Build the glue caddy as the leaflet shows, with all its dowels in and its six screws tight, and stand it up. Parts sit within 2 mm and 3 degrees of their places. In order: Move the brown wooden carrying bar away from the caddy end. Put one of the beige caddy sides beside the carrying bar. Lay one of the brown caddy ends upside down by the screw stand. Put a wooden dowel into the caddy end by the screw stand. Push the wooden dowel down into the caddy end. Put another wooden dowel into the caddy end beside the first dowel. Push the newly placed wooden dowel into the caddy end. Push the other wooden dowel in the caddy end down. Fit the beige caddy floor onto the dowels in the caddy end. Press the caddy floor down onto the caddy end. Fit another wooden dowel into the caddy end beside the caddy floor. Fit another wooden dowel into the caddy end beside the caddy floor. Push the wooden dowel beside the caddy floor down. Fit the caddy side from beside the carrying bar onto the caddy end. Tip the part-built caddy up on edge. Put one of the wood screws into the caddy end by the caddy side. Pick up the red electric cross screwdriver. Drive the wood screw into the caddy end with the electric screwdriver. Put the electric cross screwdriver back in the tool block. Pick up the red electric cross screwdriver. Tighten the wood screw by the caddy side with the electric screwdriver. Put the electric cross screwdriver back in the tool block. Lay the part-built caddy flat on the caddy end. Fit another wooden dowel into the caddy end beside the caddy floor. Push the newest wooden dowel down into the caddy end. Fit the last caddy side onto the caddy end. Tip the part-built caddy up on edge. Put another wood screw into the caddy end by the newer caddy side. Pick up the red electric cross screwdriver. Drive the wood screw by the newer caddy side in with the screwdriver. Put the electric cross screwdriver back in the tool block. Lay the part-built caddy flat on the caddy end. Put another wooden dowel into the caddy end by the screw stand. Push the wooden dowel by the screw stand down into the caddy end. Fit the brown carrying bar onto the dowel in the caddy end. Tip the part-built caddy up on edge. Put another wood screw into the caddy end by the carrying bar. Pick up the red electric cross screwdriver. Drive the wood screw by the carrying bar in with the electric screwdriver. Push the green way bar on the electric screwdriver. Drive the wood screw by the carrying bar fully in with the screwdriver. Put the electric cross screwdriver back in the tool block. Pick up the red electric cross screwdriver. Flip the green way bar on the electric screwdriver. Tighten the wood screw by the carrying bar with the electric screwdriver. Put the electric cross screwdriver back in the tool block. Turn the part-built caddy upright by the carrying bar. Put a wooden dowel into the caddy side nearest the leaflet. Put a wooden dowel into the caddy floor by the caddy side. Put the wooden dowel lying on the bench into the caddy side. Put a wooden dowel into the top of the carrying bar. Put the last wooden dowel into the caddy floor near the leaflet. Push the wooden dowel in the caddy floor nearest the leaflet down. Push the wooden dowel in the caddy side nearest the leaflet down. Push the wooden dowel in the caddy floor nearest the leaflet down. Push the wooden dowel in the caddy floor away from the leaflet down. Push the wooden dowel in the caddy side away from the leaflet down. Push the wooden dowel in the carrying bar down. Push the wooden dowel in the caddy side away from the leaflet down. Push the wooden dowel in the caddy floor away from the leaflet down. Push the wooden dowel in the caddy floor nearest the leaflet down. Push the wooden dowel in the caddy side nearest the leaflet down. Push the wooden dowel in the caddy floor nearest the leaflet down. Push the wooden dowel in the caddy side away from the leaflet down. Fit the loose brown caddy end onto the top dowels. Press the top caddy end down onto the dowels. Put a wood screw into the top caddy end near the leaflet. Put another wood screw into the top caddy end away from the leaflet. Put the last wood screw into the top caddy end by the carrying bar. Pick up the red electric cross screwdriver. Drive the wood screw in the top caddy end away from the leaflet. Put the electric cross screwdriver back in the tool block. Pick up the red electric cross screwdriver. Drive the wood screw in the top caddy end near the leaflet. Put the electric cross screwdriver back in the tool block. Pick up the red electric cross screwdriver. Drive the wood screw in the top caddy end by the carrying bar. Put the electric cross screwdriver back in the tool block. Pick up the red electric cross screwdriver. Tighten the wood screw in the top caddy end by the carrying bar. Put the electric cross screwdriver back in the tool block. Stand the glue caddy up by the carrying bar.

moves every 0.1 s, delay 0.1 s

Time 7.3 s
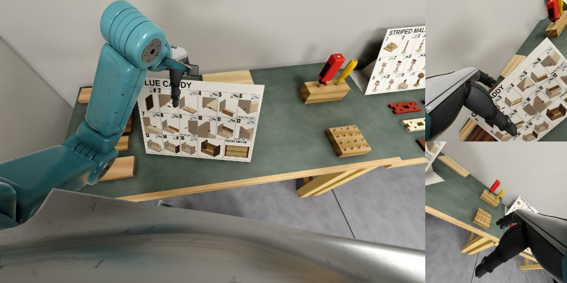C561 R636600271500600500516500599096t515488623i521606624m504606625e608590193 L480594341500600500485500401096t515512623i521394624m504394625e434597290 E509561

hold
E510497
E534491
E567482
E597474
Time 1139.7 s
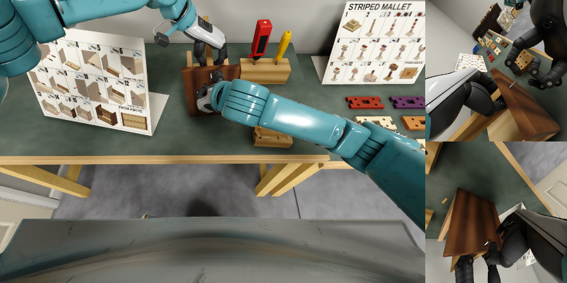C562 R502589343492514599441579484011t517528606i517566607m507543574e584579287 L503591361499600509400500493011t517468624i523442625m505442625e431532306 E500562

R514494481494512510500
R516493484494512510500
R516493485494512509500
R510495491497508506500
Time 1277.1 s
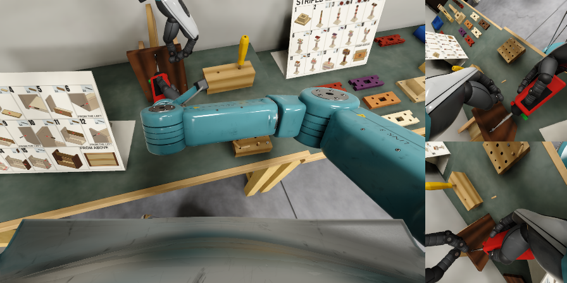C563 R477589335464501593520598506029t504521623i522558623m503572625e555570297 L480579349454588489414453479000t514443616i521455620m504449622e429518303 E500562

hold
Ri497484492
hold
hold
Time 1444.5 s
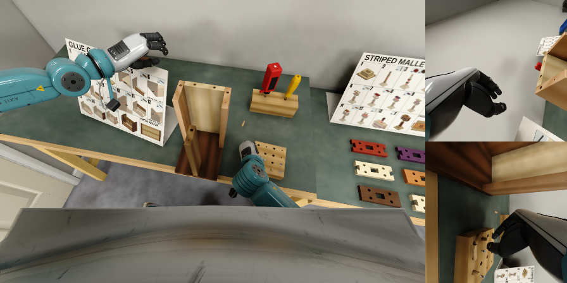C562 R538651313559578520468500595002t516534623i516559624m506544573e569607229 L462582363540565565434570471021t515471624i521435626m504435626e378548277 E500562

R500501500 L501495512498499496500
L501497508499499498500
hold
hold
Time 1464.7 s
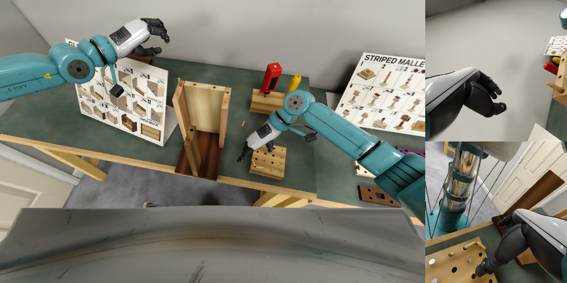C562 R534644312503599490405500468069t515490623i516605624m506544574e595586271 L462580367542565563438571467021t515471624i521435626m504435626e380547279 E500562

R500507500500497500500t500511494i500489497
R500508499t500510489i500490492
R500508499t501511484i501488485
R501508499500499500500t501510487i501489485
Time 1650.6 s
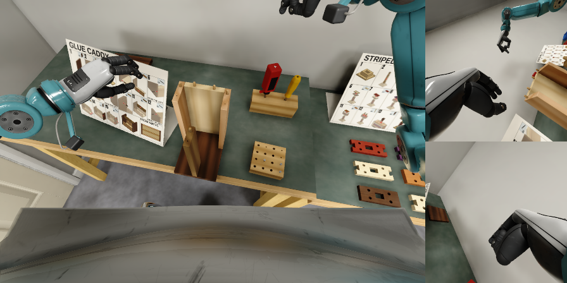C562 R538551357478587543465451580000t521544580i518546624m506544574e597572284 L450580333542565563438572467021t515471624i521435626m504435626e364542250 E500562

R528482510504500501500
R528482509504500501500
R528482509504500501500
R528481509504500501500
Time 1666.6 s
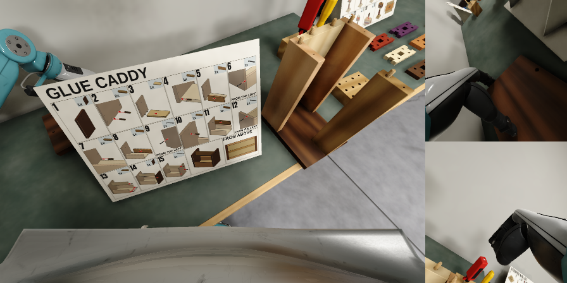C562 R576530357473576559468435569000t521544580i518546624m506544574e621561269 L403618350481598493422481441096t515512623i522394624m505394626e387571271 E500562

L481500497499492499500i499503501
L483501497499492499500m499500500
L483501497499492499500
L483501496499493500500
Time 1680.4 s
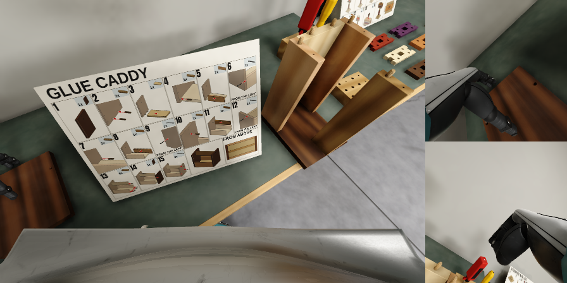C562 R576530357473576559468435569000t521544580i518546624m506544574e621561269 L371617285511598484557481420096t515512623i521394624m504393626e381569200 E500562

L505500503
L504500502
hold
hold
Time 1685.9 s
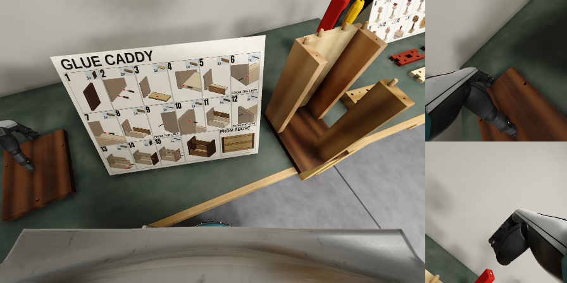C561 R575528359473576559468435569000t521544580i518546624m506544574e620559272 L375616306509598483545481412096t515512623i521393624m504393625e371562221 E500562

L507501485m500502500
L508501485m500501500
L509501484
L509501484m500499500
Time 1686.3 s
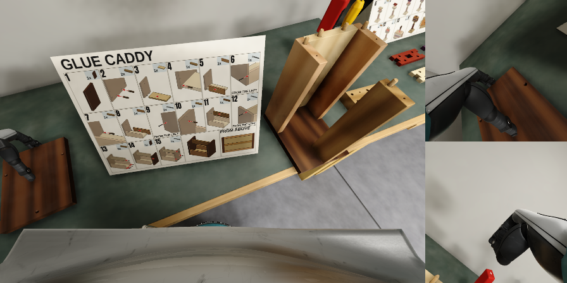C561 R575528359473576559468435570000t521544580i518546624m506544574e620559272 L378616299508598483545481412096t515512623i521395624m504394625e375566213 E500562

L509501484
L508501484
L508500484
L507500484
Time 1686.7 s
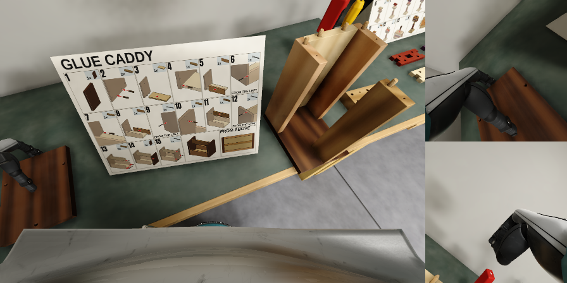C561 R575528359473576559468435570000t521544580i518546624m506544574e620559272 L382616292508598483545481412096t515512623i521395624m504393625e378567206 E500562

L506501486i500499500
L505501489
L504501493
L503501496m500502500
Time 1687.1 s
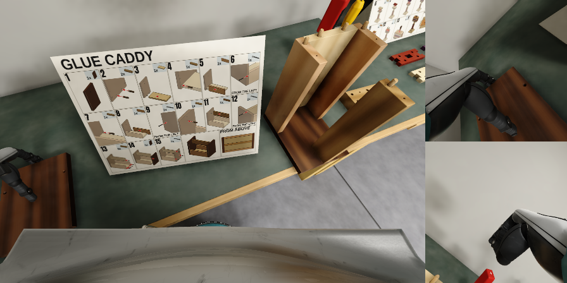C561 R575528359473576559468435569000t521544580i518546624m506544574e620559272 L384616287508598483545481412096t515512623i521393624m504392625e380568202 E500562

L502501498
Li499502501
Lm500502501
hold
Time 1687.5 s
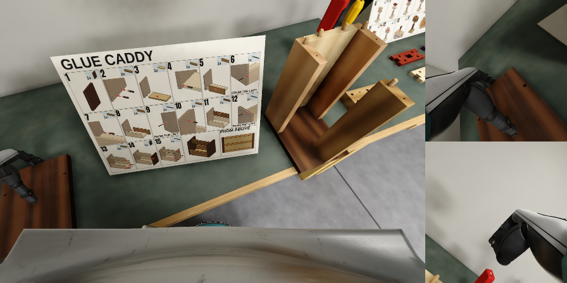C561 R575528359473576559468435570000t521544580i518546624m506544574e620559272 L384616287508598483544481412096t515512623i521394624m504393625e381568201 E500562

Li500502501
hold
L500500500
L500500502 B499500501
L500500503500501500500 B499499502
L500500504m501501500e496496503 B498498502
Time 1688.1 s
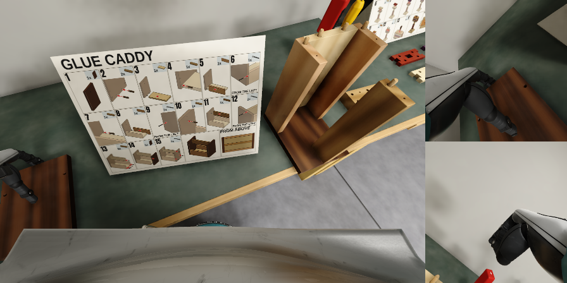C561 R575528359473576559468436569000t521544580i518546624m506544574e620559272 L384616287509598483544481413096t515512623i521395624m504394626e381568201 E500562

L500500505i501500500 B497498503
L500500506500501500500 B497498504
L499500507m500501500 B497498505
L500500509500501500500 B496497505
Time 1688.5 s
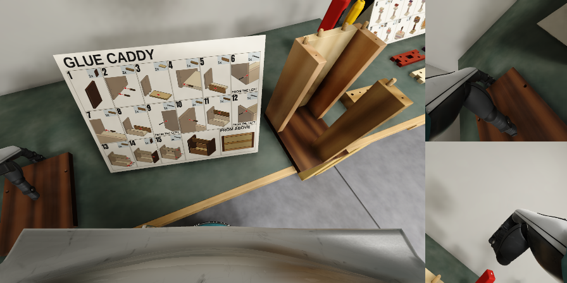C562 R576529356473576558468435569000t521544580i518546624m506544574e622560269 L386617284508598483544481412096t515512623i521394624m505394625e382568199 E500562

L500500509m499500500 B495497505
L500499510501501500500 B495496506
L499500511500502500500i499500500 B495496507
L500500513500502500500 B494496508
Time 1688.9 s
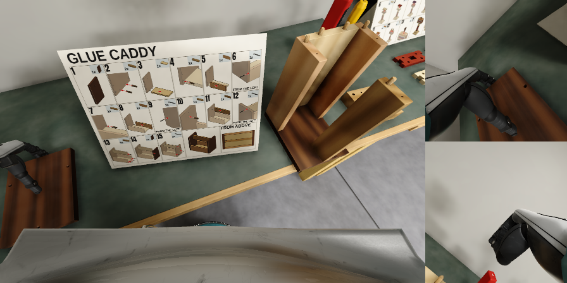C562 R576529356472576558467435569000t521544580i518546624m506544574e622560269 L386618288508598483543481412096t515512623i522395624m504394625e379567203 E500562

L500500514 B494496508
L500500514500501500500 B493495509
L500500515500502500500 B493494509
L500500516500502500500 B492494509
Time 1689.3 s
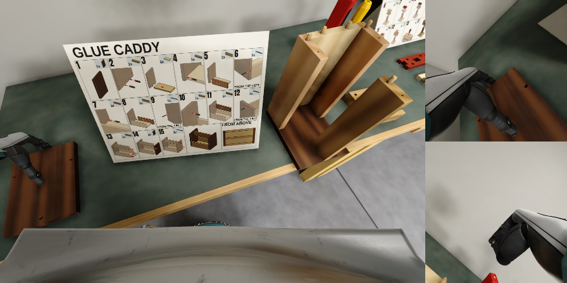C562 R574532357473576558468436569000t521544580i518546624m506544574e620563270 L384620296508598482540481411096t515512623i521394624m504394625e374568211 E500562

L501500517501502500500 B492494510
L500500517501502500500e492491518 B492494511
L500499518500502500500 B492494511
L501499519500503500500 B491494511
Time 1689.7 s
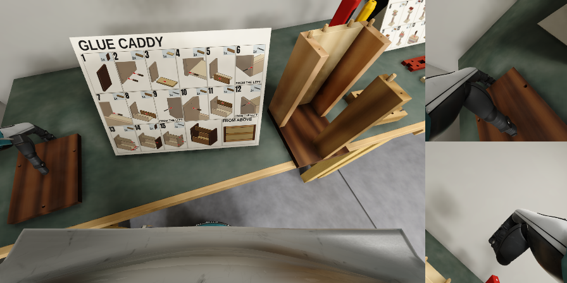C562 R575531355473576559468435570000t521544580i518546624m506544574e620562267 L385620302507598483537481409096t515512623i521394624m504394625e371565217 E500562

L501500519500503500500 B491494512
L502500519 B490493512
L501500520501502500500 B490493512
L502500520501503500500 B490493512
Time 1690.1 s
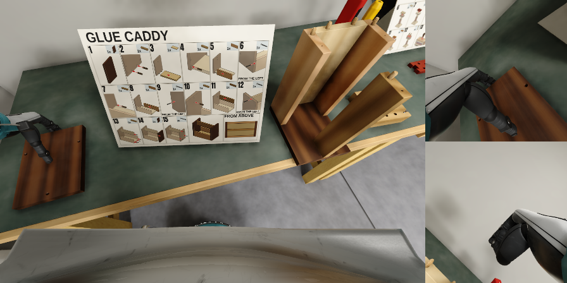C562 R573531356473576558468436569000t521544580i518546624m506544574e619562269 L384619310507598482534481408096t515512623i521394624m504394625e368560227 E500562

L501500520500503500500e499497520 B490493513
L501500521500502500500e502504519 B490492513
L502500521500502500500e506512518 B490492513
L503500521501503500500 B490493513
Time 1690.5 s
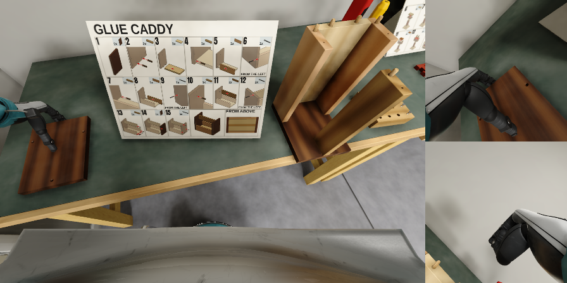C562 R574529359472576558467436569000t521544580i518546624m506544574e621560272 L385617321506598482531481407096t515512623i521394624m504394625e370559236 E500562

L503500522501503500500 B490493513
L502500522500503500500 B490492513
L503500522500503500500 B490492513
L504500521 B489493513
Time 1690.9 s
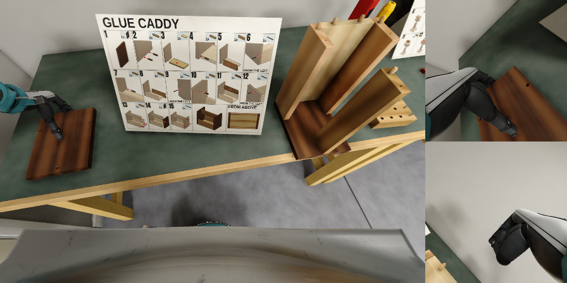C561 R577530355474576559469436570000t521544580i518546624m506544574e621561267 L388618331505598481525481405096t515512623i521394624m504394625e374567245 E500562

L504500521500502500500 B489493513
L503500521500503500500 B490492513
L504500521501503500500 B490492513
L504500520501502500500 B490493513
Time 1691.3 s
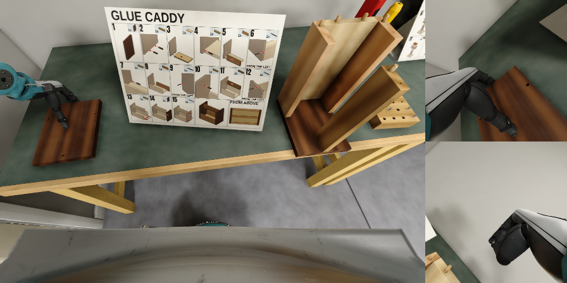C562 R573529358472576558467436569000t521544580i518546624m506544574e619560271 L386617338505598481524481405096t515512623i521394624m504394625e376569253 E500562

L504500519500502500500 B491493513
L504500519500503501500 B491493512
L504500519 B491493511
L504500518500502500500 B491494511
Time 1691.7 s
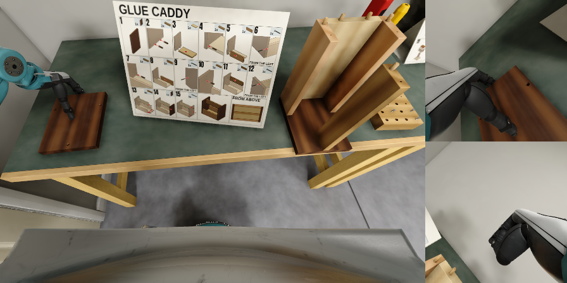C562 R577526360473576558468436570000t521544580i518546624m506544574e623557272 L392614351503598481519481404096t515512623i521394624m504394625e385569265 E500562

L504500518500502500500 B491494511
L504500517501502500500 B491494511
L505499516501502500500 B492494511
L504499515500502500500 B493494510
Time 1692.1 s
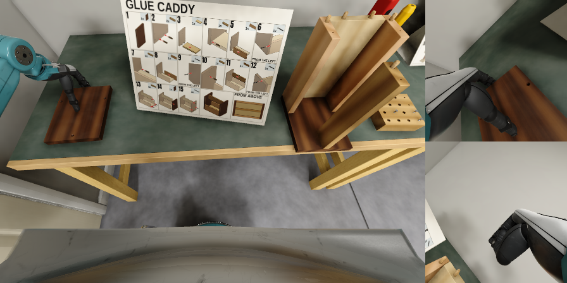C562 R576531358473576559468436570000t521544580i518546624m506544574e621562271 L392620357503598481516481403096t515512623i521394624m504394625e387574271 E500562

L504500515500502500500 B493495509
L504500514500502500500i501500500 B493495509
L504500513 B493495508
L504500512501501500500 B494496508
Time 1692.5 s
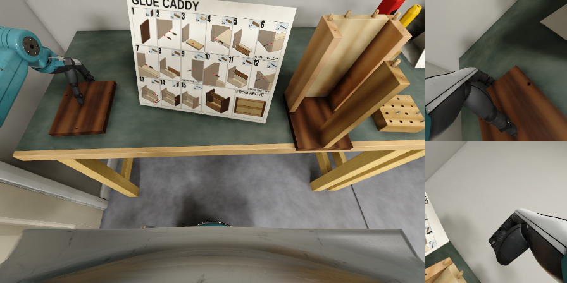C562 R576529358472576558468436569000t521544580i518546624m506544574e622560270 L394617362503598481514481403096t515512623i521394624m504394625e394571275 E500562

L503500511501502501500 B494496507
L502501510 B495496506
L503500509500501500500i499500500 B495497506
L503500508 B496497506
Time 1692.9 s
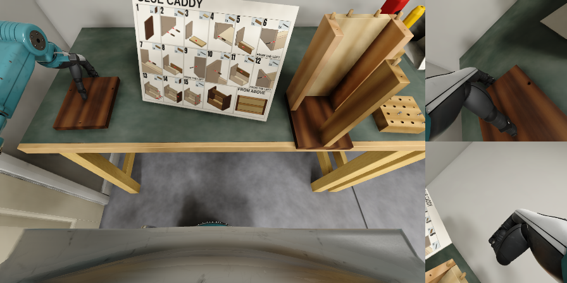C562 R573531354473576559468435569000t521544580i518546624m506544574e618562267 L393619364502598481511481402096t515512623i522394624m504393625e394571278 E500562

L502500507500501500500 B497497505
L502500506 B497498504
L502500505 B497498503
L501500504 B498499502
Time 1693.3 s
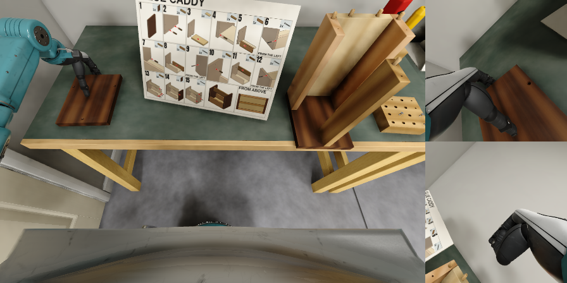C562 R575529360472576558468436569000t521544580i518546624m506544574e621560272 L396617371502598481511481402096t515512623i521394624m504393625e398568285 E500562

L501500503500501500500 B498499502
L501500502
hold
hold
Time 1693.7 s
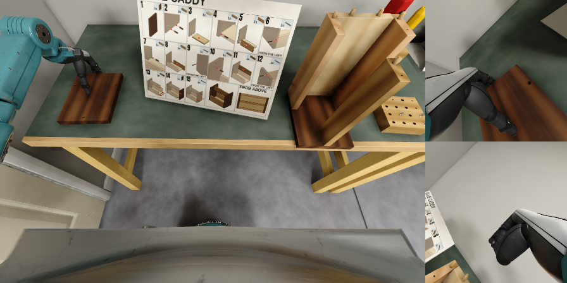C562 R572530359472576558467436569000t521544580i518546624m506544574e619561272 L393618370502598481511481402096t515512623i521394624m504393625e397568283 E500562

Lm501501500
hold
hold
L499500501500503500500m500501500
L498500500500506500500
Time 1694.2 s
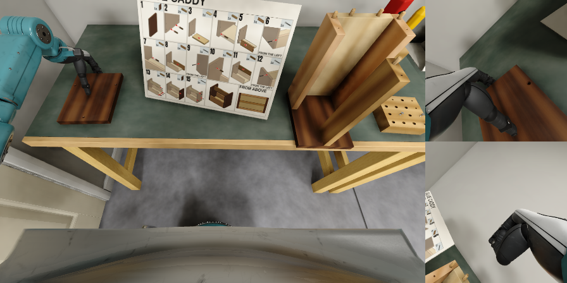C562 R572530359472576558467435569000t521544580i518546624m506544574e619561272 L393618370502598481510481402096t515512623i521394624m505393625e397568284 E500562

L498499494500505500500
L499499488
L500500484
L500501482
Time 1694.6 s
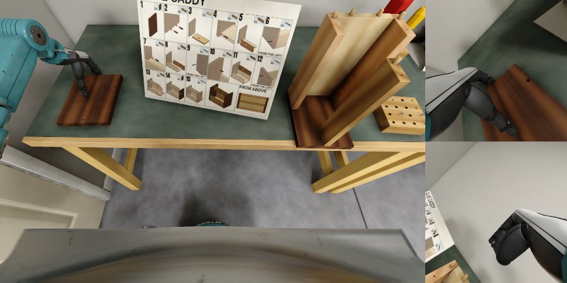C562 R572530359472576558467435569000t521544580i518546624m506544574e619561272 L393617366501598481505481402096t515512623i521393624m505393625e393570280 E500562

L500501483i501502501m499501500
L500501483
L500501483
L500501483i500503501
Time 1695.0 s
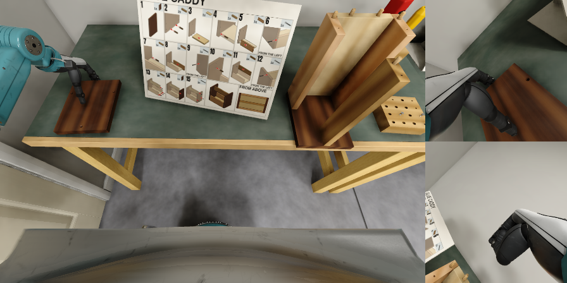C562 R572530359472576558467435569000t521544580i518546624m506544574e619561272 L393618360501598482505482402096t515512623i522393624m504393625e390572274 E500562

L501501483m500501501
L502501483i500504501
L501501483
L500500483
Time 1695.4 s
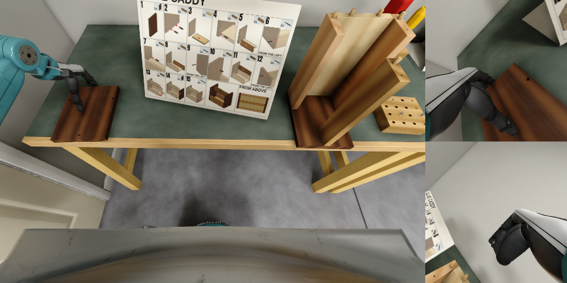C562 R572530359472576558467435569000t521544580i518546624m506544574e619561272 L393618352501598482505482402096t515512623i522394624m504393626e385574266 E500562

L500499483
L501500483
L501500483i499502501
L501500483
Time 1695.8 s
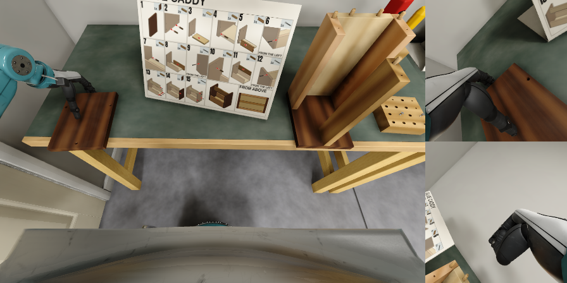C562 R572530359472576558467435569000t521544580i518546624m506544574e619561272 L394618345501598481505481402096t515512623i521394624m504394626e381573259 E500562

L500500483m500500499
L499500483i500504501
L500500486
L501500489
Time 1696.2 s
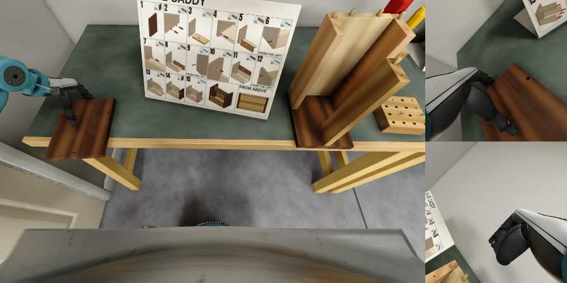C562 R572530359472576558467435569000t521544580i518546624m506544574e619561272 L394618338501598481505481402096t515512623i521395624m504394625e377572253 E500562

L500500492
L499501495
L499500498i500503500
L500500499i500504501
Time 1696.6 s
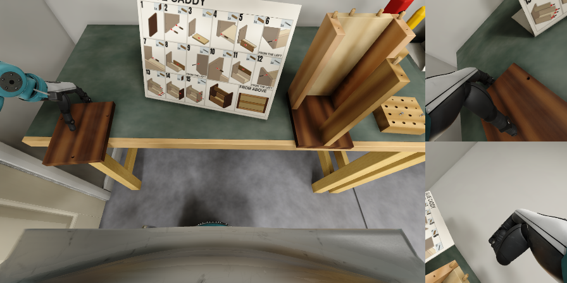C562 R572530359472576558467435569000t521544580i518546624m506544574e619561272 L394618336501598481505481402096t515512623i521396624m504394625e376571251 E500562

Li500505501
Li500506502
Li500507502
Li500507502
